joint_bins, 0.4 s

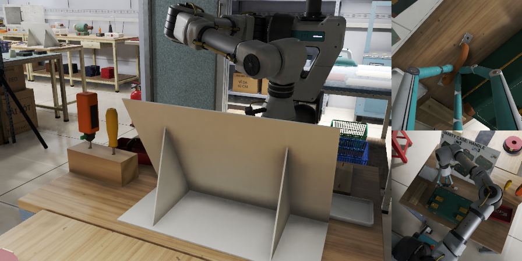R joints 104 16 -104 81 -76 86 41, 523 30 835, -14 -6 -99, -92 -36 15, 11, tips 0 -16 198, 7 7 197, -7 7 197. Torso joints 256. Camera 1371 243 1222, -84 -43 -32, -46 89 1

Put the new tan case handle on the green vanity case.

129 128 129 128 129 130 128 0 128 131 127 125 126 127 130 126 127 128
